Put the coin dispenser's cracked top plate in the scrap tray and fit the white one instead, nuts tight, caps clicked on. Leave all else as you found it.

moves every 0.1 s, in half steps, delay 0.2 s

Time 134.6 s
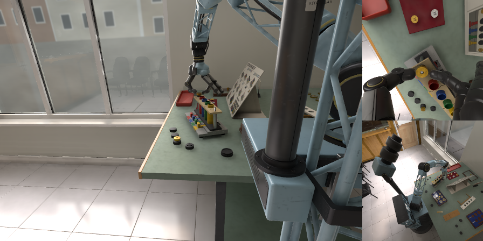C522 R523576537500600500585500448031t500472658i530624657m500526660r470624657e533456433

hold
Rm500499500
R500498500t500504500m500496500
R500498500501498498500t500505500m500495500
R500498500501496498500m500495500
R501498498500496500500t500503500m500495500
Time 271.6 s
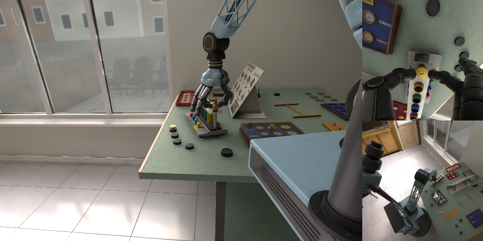C522 R535576470500600500411500455027t500472658i530595676m500523660r470595676e583426402

R500498500500408500500i500520488r500517490
R501500498500408500500t500501500i500515489m500501500r500516489
R503500499500406500500i500510492r500513490
R502500501500406500500i500507494r500509493
R502500501499408502500r500505496
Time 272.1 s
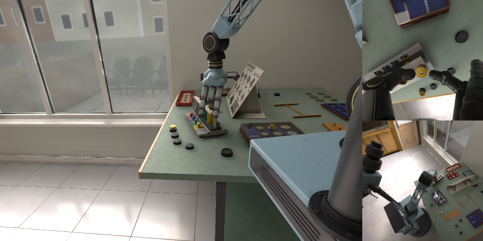C522 R535576470500600500479500402030t500472658i530620661m500525660r470619661e593429407

R502502501499416502500i500503498e531512518
R502500501500448500500r500501499
R501500498500482500500
R501500498
hold
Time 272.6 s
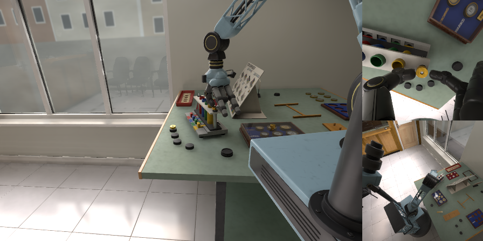C522 R535576470500600499537499407030t500472658i530623658m500525660r470624657e600431410

Rt500502500m500498500
R498500499500502500500t500505500m500495500
R499498502500504500500
Rt500499500m500495500
R500500500500504500500m500495500
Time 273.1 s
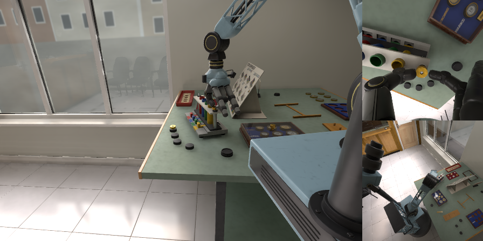C522 R535576470500600499536499407023t500475658i530623659m500522660r470624657e600431410

Rt500500499m500498499
R500500500500510500500t500503499i500499501m500496498r500496504
R500500500500542500500i500497503r500493506
R498500499500576500500t500504499i500496504m500495498r500493506
R497502501501590498500i500496504
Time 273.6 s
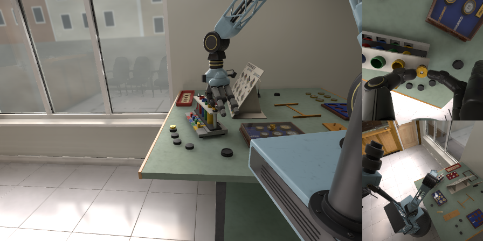C522 R535576470500600499521499402022t500475658i530622660m500520660r470621660e598430409

R497502501500592500500i500496503m500495498r500495504
R497502501500592500500t500505498i500496503m500493497r500495504
R497502501500592500500i500494504r500495504
R499502502500592500500t500506498i500493505m500492497r500496503
R499502502500594500500i500492505m500491496
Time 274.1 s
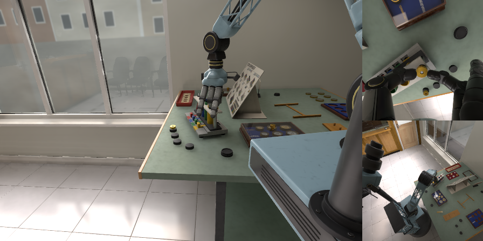C522 R535576470500600500438499421022t500475658i530615665m500520660r470614666e588427404

R499502502500594500500i500492505m500490496r500498501
R499502502500592500500t500507497i500492505r500498502
R499502502500592500500i500492504r500496502
R499502502500592500500i500494503r500494504
R499502502500592500500i500495502r500494504
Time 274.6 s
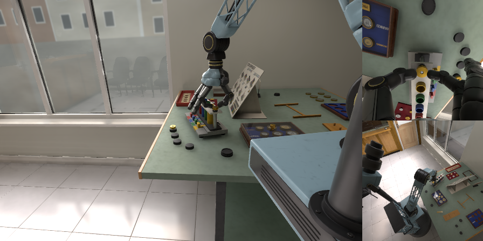C522 R535576471499600500400499499022t500475658i530603673m500520660r470609669e579426400

R501502503500586500500i500495502r500495503
R499502502500554500500r500498501
R500502500
Ri500498501r500499500
hold
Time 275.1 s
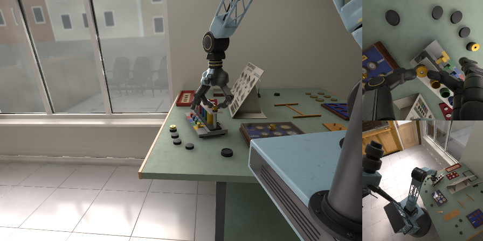C522 R535576471499600500417499556022t500475658i530596676m500520660r470603673e573425397

Rt500505498i500499500m500493497
R500502500500496500500t500502499i500501500m500497499r500501500
R500502500500486500500t500499500m500501500
R500502500500454500500r500501500
R500502500500422500500t500499500m500502500
R501502498500408500500t500498500m500502500
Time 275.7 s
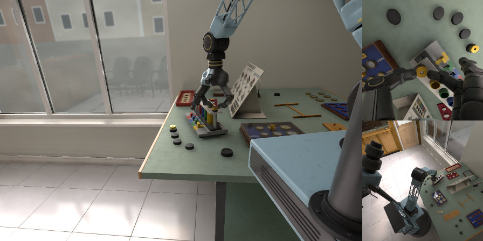C522 R535576471499600500409499542022t500474658i530596676m500520660r470603673e575425398

R501500498500406500500t500496500m500504500
R501500498500406500500t500495500m500503500
R503500499500408500500t500498500i500508496m500503500r500506496
R503500499500408500500t500501500i500516491r500513491
R500500500500408500500i500517490r500515489e529506514
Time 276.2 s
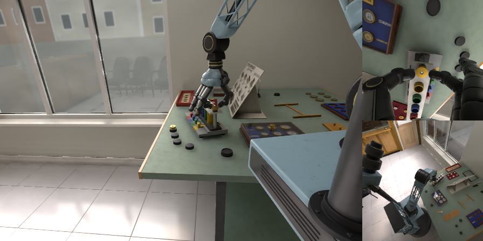C522 R535576471500600500410500456031t500470658i530597675m500524660r470604673e584426402

R500500500500406500500i500516489r500512491
R500500500500406500500i500514490r500510492
R503500499500408500500i500510492
R503500499500408500500i500506495r500504496
R500500500500408500500
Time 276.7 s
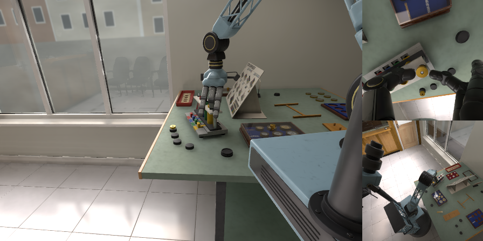C522 R535576471500600500479500402030t500472658i530622660m500525660r470623659e593429407

R500500500500414500500
R500500500500448500500i500501499
R500500500500484500500
R498500499
hold
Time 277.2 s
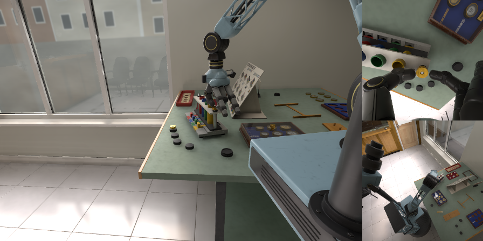C522 R535576471501600500537500407030t500472658i530624657m500525660r470624657e600431411

Rt500502500m500498500
Rt500505500m500495500
R500500500499502502500
Rt500504500m500495500
R501500498498504499500t500499500m500499500
R501500498t500501499i500498502m500496498r500498502
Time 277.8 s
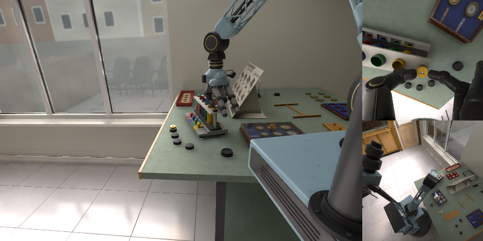C522 R535576471500600500536500407023t500475658i530624657m500522661r470624657e600431411

R500500500500510500500t500502498i500493506m500495497r500496504
R500500500500542500500t500503499m500495498r500494505
R500500500500576500500t500503499i500494505r500492506
R500500500500590500500i500495504r500492506
R500500500500592500500i500495503r500493505
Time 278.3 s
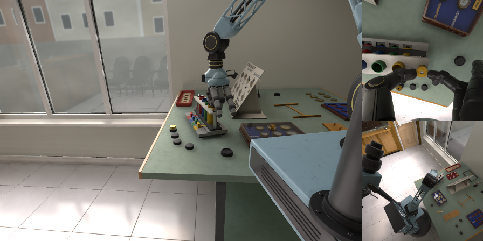C522 R535576470500600499504499400022t500475658i530618663m500521660r470618662e597430409

R500500500500594500500t500504498i500496503m500495498r500494504
R500502500500594500500t500505498i500495503m500494498r500494504
R500502500500592500500i500493505m500493498r500493504
R500502500500592500500t500506498i500493504m500492497r500493504
R500502500501592498500t500506497i500493504m500491496r500493504
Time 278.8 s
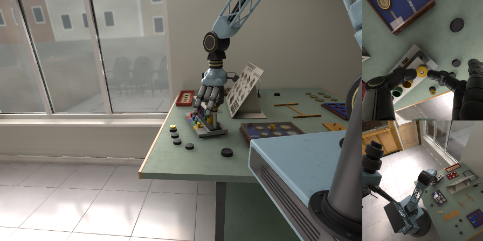C522 R535576471499600499425499434022t500475658i530610668m500520660r470608669e587427404

R499502502501592498500t500507497i500494503m500490496r500494504
R499502502500592500500i500493504r500493504e459496483
R501500503500592500500i500492504r500494503
R502500501500592500500
R502502501500586500500
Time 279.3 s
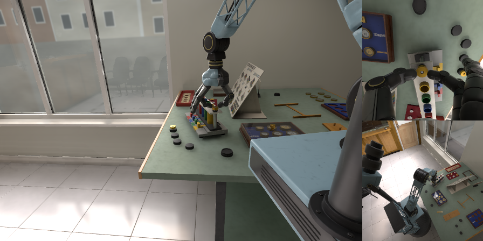C522 R535576471499600500403499525022t500475658i530598675m500520660r470597675e577425399

R502502501500554500500i500498501r500498501
hold
hold
hold
R500502500500496500500t500503498m500495498
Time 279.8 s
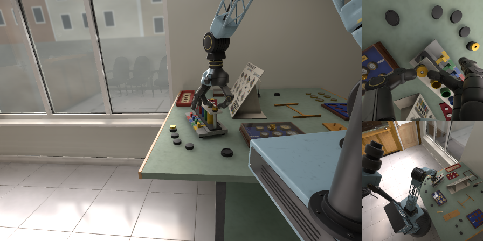C522 R535576471499600500417499555022t500475658i530595676m500520660r470595676e573425397

R500502500500486500500t500501500m500499500
R500502500500454500500t500499500m500501500
R501502498500422500500t500499500
R501502498500406500500t500498500m500502500
R499500497500404500500t500498500m500502500
R499500497500406500500t500497500m500504500
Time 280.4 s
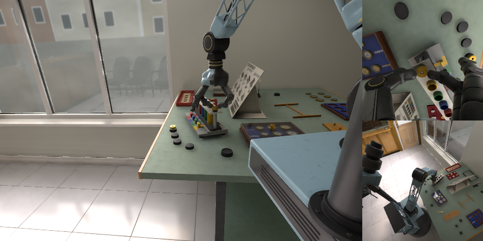C522 R535576471499600500402499517023t500475658i530595676m500521660r470595676e578426399

R501500498500408500500i500506497r500506497
R502500501500408500500t500499500i500516491r500516491
R502500501500406500500i500517490r500517490
R500500500500406500500i500516490r500516490
R501500498500408500500i500513490r500513491
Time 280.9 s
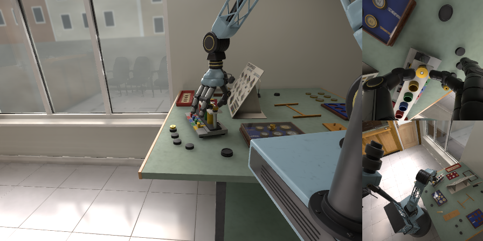C522 R535576471500600500425499434030t500472658i530605671m500525660r470605671e587427404

R501500498500408500500i500511491r500511492
R501500498500408500500i500508494r500508494
R502502501500408500500e533512519
R502502501499414502500
R500500500499448502500r500502498
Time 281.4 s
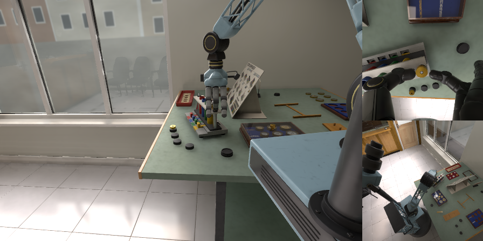C522 R535576470501600500505500400030t500472658i530624657m500526660r470624658e597430409

R501500498500484500500r500502498
hold
hold
Rt500502500m500498500
R500498500500502500500t500505500m500495500
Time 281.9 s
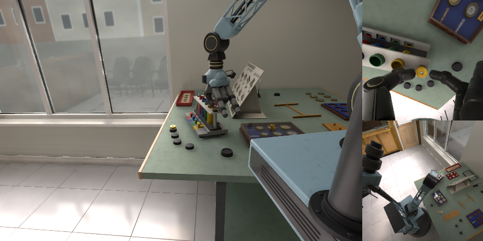C522 R535576470500600500537499407030t500472658i530624657m500526660r470622659e600431411

R499498502500504500500t500505500
Rt500499500m500495500
R501500498500504500500m500495500
R499500497500510500500t500501499m500497499r500502498
R500500500500542500500t500503498i500497503m500496497r500499501
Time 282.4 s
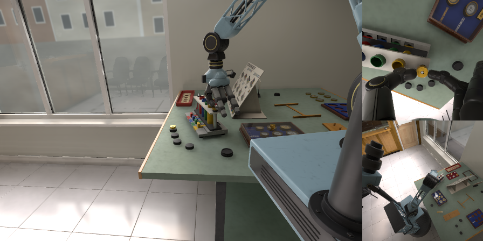C522 R535576470500600499535499406023t500474658i530624657m500521660r470622659e600431410

R499500502500574500500i500495504r500497502
R497500501500590500500t500504499i500494505m500496498r500497503
R497500501500594500500i500496503m500496499r500497502
R499500502500594500500t500504499i500499501m500495499r500494505
R499500502500592500500i500499500m500494498r500493505
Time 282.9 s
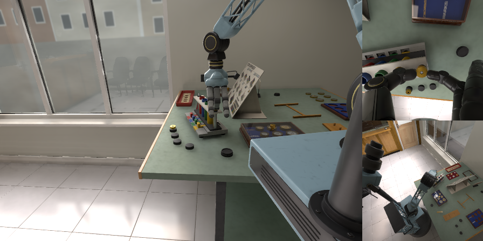C522 R535576470500600499469499405021t500475658i530615665m500519659r470619662e592428407

R499502502500592500500t500505498i500499500m500493497r500493505
R499502502500592500500t500506498i500498501m500492497
R500502500500592500500i500492505m500491497r500494504
R500502500500592500500t500507497i500492505m500490496r500493504
R500502500498592499500i500492505r500493504
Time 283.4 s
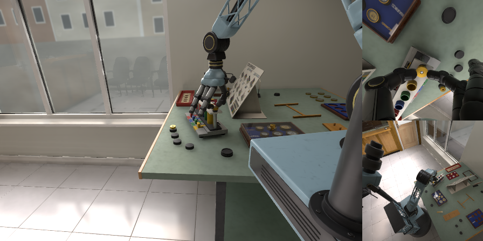C522 R535576471499600500410499456021t500475658i530612667m500519660r470611668e583426402

R500502500498592499500i500492505r500494503
R500502500501592498500i500492504r500494503
R500502500501586498500r500494503
R500502500500554500500r500494503
Ri500497501
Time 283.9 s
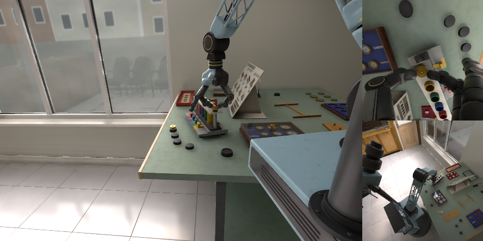C522 R535576471499600500409499541020t500475658i530599675m500519660r470600674e574425398

hold
hold
R500502500500496500500t500503498m500495498
R500502500500486500500t500501500i500501500m500499500r500501500
R500502500500454500500t500499500m500501500
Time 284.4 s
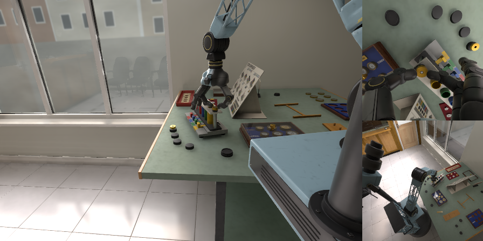C522 R535576471499600500417499555020t500475658i530595676m500519660r470596676e574425398

R499502497500422500500e520502510
R501502498500408500500t500498500m500502500
R501500498500406500500t500498500m500502500
R500500500500406500500t500495500m500504500
R500500500500406500500t500497500i500507496m500504500r500506496
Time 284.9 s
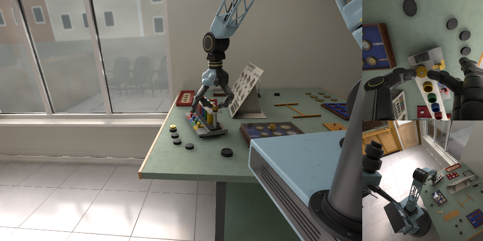C522 R535576471499600500400499499024t500474658i530597676m500521660r470597676e579426400

R500500500500406500500t500499500i500516490r500514492
R503500499500408500500t500501500i500519489m500502500r500520487
R503500499500408500500i500519488r500516489
R501500498500408500500i500512491r500513490
R500500500500408500500i500507494r500509493
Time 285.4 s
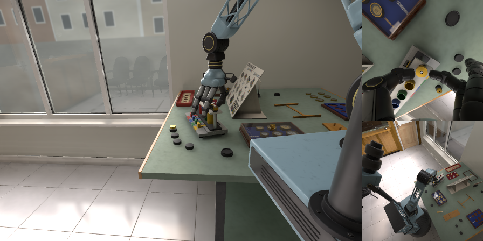C522 R535576470500600500438500421030t500471658i530614665m500525660r470613666e589428405

R502500501500408500500
R503500499499408502500i500505496
R503500499499414502500i500502498r500501499
R502500501500446500500
Ri500502498
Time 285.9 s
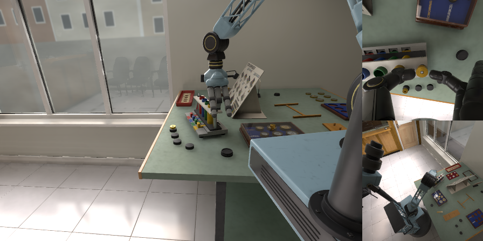C522 R535576470500600499522499402030t500472658i530624658m500525660r470624657e600431410

hold
hold
Rt500502500i500502498m500498500
R501500498500502500500t500505500m500495500
R501500498500504500500
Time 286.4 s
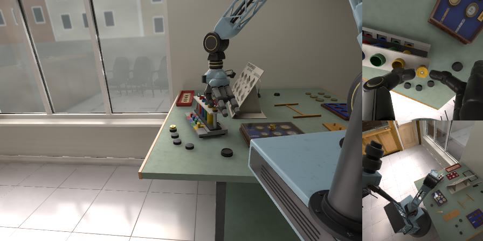C522 R535576470501600500537499407030t500472658i530623659m500525660r470625657e600432411

R501500498500504500500t500504500m500495500
R500500500500504500500t500499500i500503497m500495500
R500500500500510500500m500499500
R500500500500542500500t500502498i500502498m500497498r500498502
R499500502500576500500t500503498i500499500m500496497r500495504e462488481
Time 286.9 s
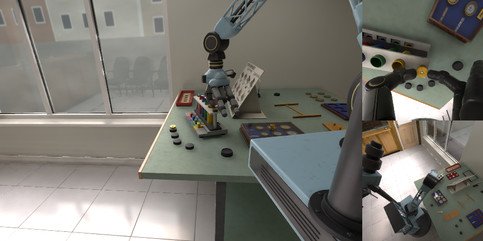C522 R535576470500600500533499406022t500474658i530621660m500520660r470625657e600431410

R497500501500590500500t500504499i500498501m500495498r500494505
R497500501500592500500t500503499i500499501r500494505
R499500502500594500500i500501499r500493505
R499500502500594500500t500504499i500501499m500493498r500493505
R499500502500592500500t500504498i500498501r500493505
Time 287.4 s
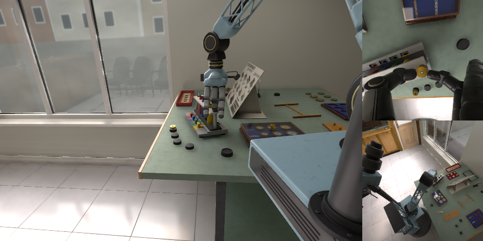C522 R535576470500600499461499408022t500475658i530615665m500520660r470618662e590428405

R499500502500592500500t500505498i500494504m500492497r500492505
R499502502501592498500i500492505m500491496r500492505
R499502502501592498500t500506497i500492505m500490496r500492505
R500502500500592500500i500492505r500492505
R502502501500592500500i500492505r500493504
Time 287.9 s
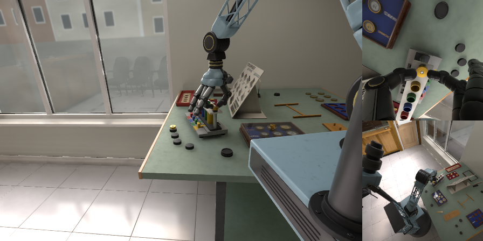C522 R535576471500600500404500473022t500475658i530610668m500520660r470606670e581426401

R502502501500592500500i500492504
R502502501500586500500
R502502501500554500500i500495502r500497501
Ri500496502
hold
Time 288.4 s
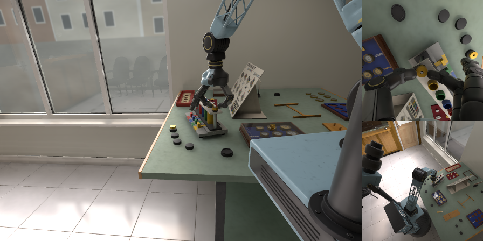C522 R535576471499600500415499553022t500475658i530598674m500520660r470599675e573425397

Rr500498501
Rt500505498m500492497
R500502500500496500500t500502499i500501500m500497499r500499500
R500502500500486500500t500499500m500501500r500501499
R500502500500454500500
R501502498500422500500t500499500m500502500
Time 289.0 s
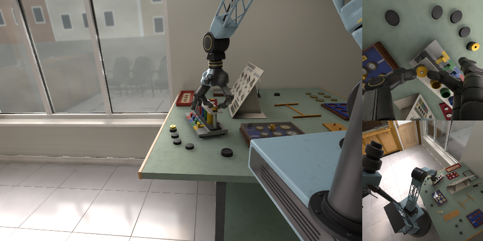C522 R535576471499600500416499554022t500475658i530596676m500520660r470595676e574425397

R501500498500408500500t500498500
R501500498500406500500t500496500i500509495m500505500r500510495
R501500498500406500500t500498500i500514492m500504500r500513493
R501500498500406500500i500519488r500516491e526504514
R500500500500408500500i500516489r500514491
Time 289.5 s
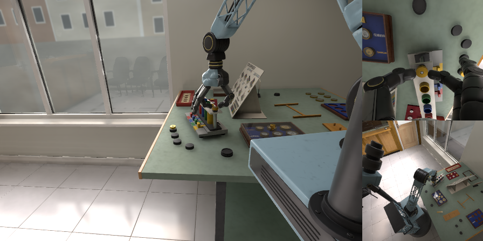C522 R535576471499600500402499481028t500472658i530601674m500524660r470601673e582426401

R500500500500408500500i500513490r500513491
R503500499500408500500i500509493r500511492
R501500498500408500500r500507494
R500502500500406500500t500501500i500503498
R502502501500406500500r500502498
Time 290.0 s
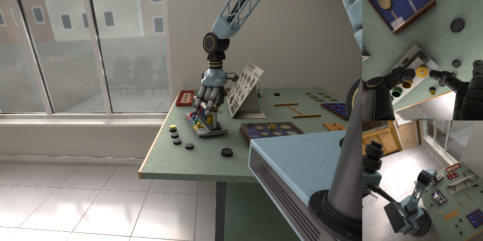C522 R535576470500600500453500412030t500472658i530623658m500525660r470623659e591428406

R503500499500408500500r500505496
R501498498500416500500i500502498
R500500500500448500500i500502498r500503497
R500500500500482500500
hold
